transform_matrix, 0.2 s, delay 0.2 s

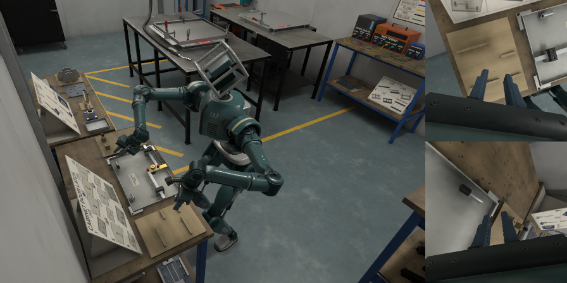R 560 -161 79, 46 -53 -71, 60 -41 69, 21. L 480 337 138, 32 -21 -92, -53 -85 1, 30. Base. Camera 813 1014 1055, -46 -64 -62, -83 55 5
right matrix: 0.657 0.599 0.458 0.560 0.742 -0.406 -0.533 -0.161 -0.133 0.690 -0.711 0.079; gripper: 0.021
left matrix: 0.783 -0.531 0.324 0.480 -0.489 -0.847 -0.209 0.337 0.385 0.005 -0.923 0.138; gripper: 0.030
base: 0.000 0.000 0.000

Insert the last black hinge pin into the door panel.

right matrix: 0.772 0.380 0.509 0.559 0.625 -0.597 -0.502 -0.203 0.113 0.706 -0.699 0.084
left matrix: 0.783 -0.531 0.324 0.480 -0.489 -0.847 -0.208 0.337 0.385 0.005 -0.923 0.138
